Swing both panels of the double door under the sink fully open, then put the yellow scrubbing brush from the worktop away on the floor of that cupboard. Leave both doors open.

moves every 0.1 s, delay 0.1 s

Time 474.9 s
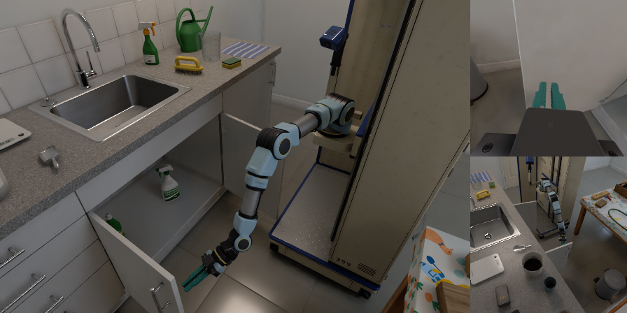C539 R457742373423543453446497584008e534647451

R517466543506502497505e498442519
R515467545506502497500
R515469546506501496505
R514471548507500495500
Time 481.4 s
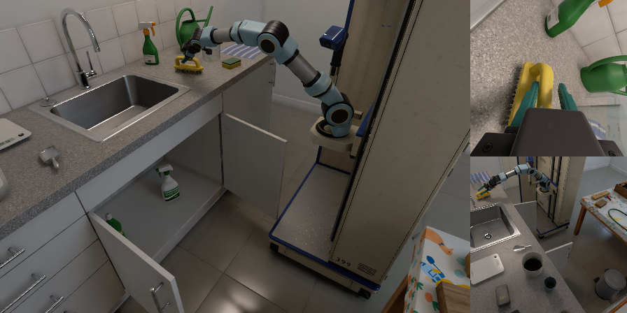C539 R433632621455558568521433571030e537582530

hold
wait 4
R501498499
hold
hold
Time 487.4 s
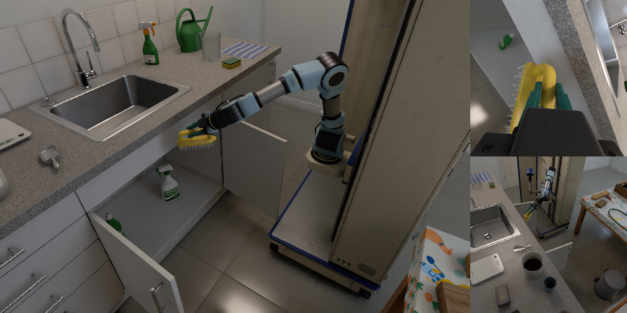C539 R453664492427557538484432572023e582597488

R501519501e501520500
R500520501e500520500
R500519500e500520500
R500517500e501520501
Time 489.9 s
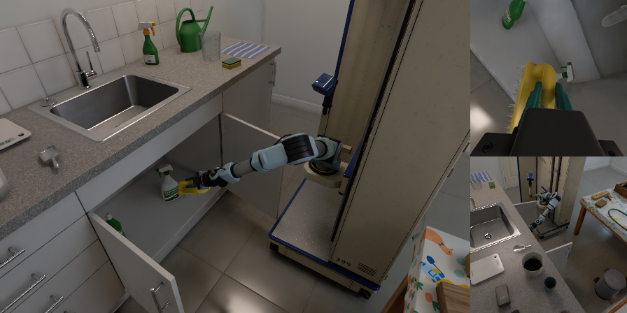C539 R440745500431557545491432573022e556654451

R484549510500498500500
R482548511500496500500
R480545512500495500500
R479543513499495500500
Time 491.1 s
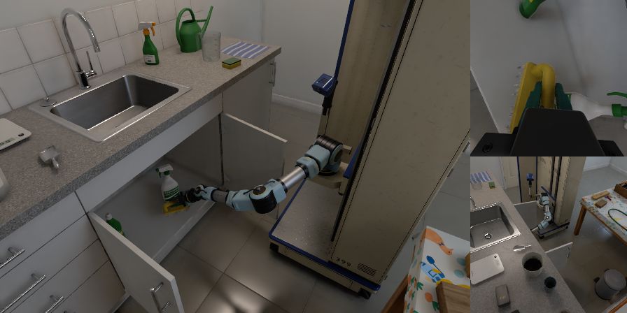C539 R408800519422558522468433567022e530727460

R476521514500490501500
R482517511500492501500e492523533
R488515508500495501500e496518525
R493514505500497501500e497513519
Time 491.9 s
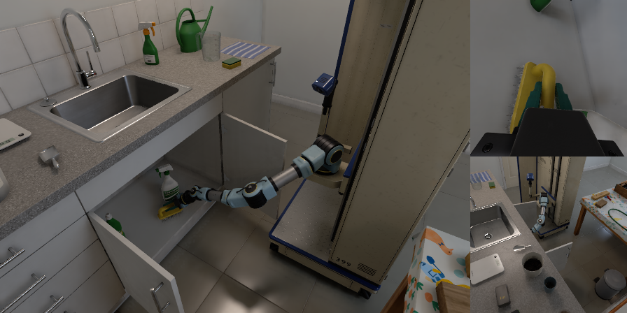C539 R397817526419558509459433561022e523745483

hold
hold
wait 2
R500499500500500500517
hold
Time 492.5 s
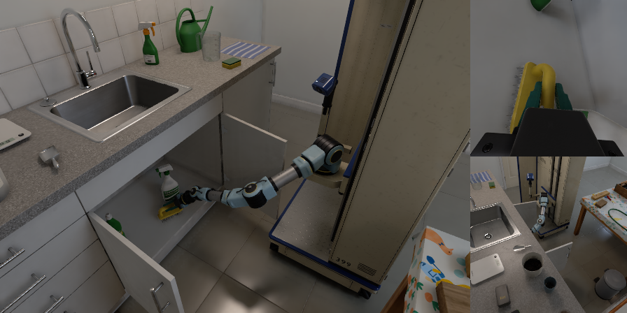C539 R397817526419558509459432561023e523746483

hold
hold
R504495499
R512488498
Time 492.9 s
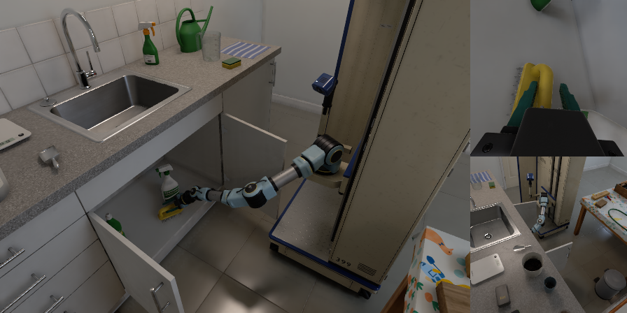C539 R397817526419558509459432561039e523745483

R520481497500500500511
R527477496
R531475493500500500522
R532474490e520494464
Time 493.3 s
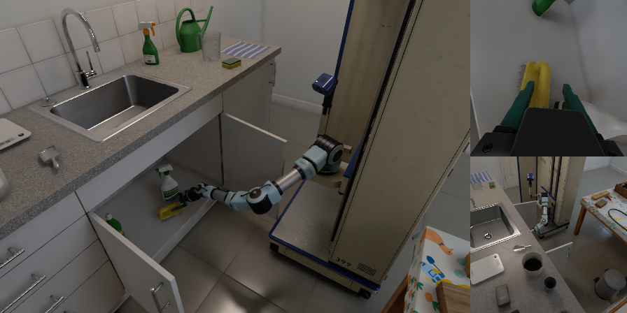C539 R407809524419558509459432561055e527743472

R532474484500500500512
R531475477
R530476471500500500504
R529478469e528485464
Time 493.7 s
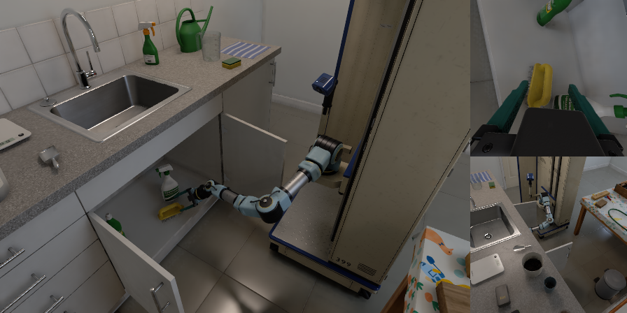C539 R421797516418557509459432561075e537739456

R527480471500501499503e526485469
R524483475e524487474
R520486479500500500500e520489480
R516489484e516491485
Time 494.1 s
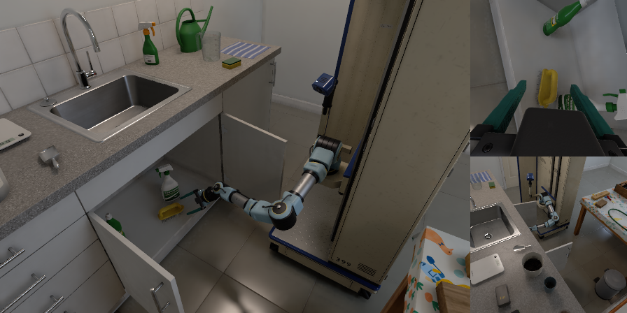C539 R432789505419558509459432561078e549732442

R510492489
R504496495
hold
R500499500
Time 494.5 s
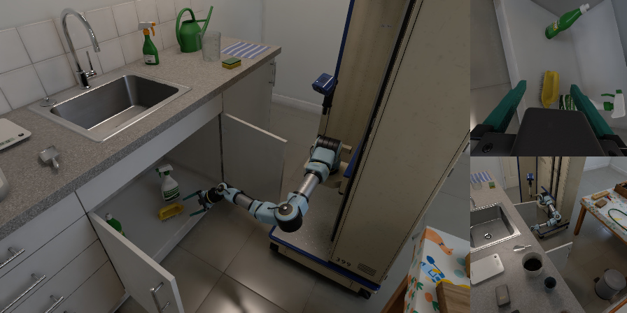C539 R436787501419557509459432561078e554730438

hold
hold
hold
hold
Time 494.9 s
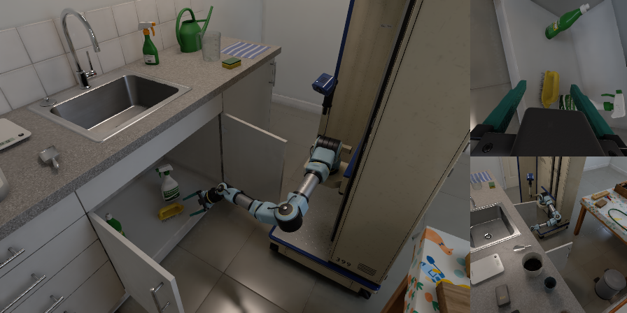C539 R436787501419557509459432561078e554729438

hold
hold
hold
hold
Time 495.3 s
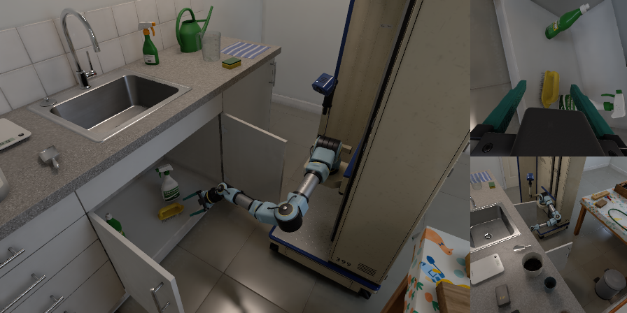C539 R436787501419557509459432561078e554729438

done
